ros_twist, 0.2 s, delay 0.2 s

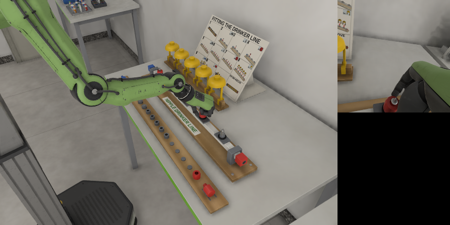R 539 -350 100, 18 18 -97, 70 -71 0, 19, tips 15 22 125, 15 71 126, 7 43 73, -10 40 65. Base. Camera -48 -939 786, 45 63 -63, 78 -62 -7

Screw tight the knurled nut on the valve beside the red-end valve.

twist: {linear: {x: 0.000, y: 0.002, z: -0.002}, angular: {x: -0.35, y: 0.26, z: 0.51}}
gripper: {position: 0.020}
thumb: {thumb_x: 0.000, thumb_y: 0.000, thumb_z: 0.000}
index: {index_x: 0.000, index_y: 0.000, index_z: 0.000}
middle: {middle_x: 0.000, middle_y: 0.000, middle_z: 0.000}
ring: {ring_x: 0.000, ring_y: 0.000, ring_z: 0.000}
cmd_vel: {linear: {x: 0.000, y: 0.000}, angular: {z: 0.00}}
